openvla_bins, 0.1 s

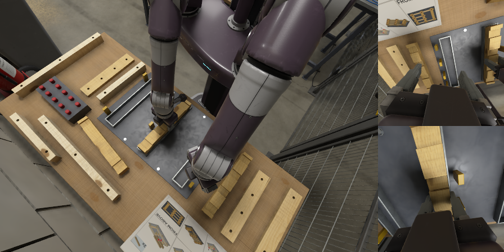R -100 -10 757, -7 36 93, -77 -62 18, 44. L 30 141 540, -7 35 93, -43 -86 29, 94. Base. Camera 768, 7 -35 -93

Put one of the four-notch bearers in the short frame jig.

128 129 130 128 128 128 91 128 128 128 128 128 128 255 128 128 128
